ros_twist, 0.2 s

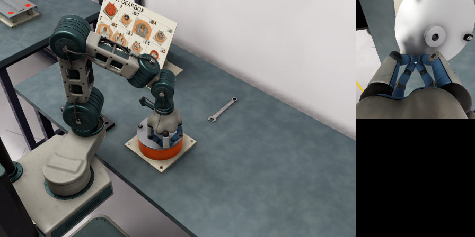R 368 -133 955, 0 -1 -100, 73 -68 0, 4, tips 0 -11 156, 11 0 156, 0 12 156, -12 0 156. Base. Camera -243 -740 1966, 52 46 -72, 67 -74 0

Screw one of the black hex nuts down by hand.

twist: {linear: {x: 0.000, y: 0.000, z: 0.000}, angular: {x: 0.02, y: -0.03, z: -2.23}}
gripper: {position: 0.000}
thumb: {thumb_x: 0.000, thumb_y: 0.000, thumb_z: 0.000}
index: {index_x: 0.000, index_y: 0.000, index_z: 0.000}
middle: {middle_x: 0.000, middle_y: 0.000, middle_z: 0.000}
ring: {ring_x: 0.000, ring_y: 0.000, ring_z: 0.000}
cmd_vel: {linear: {x: 0.000, y: 0.000}, angular: {z: 0.00}}
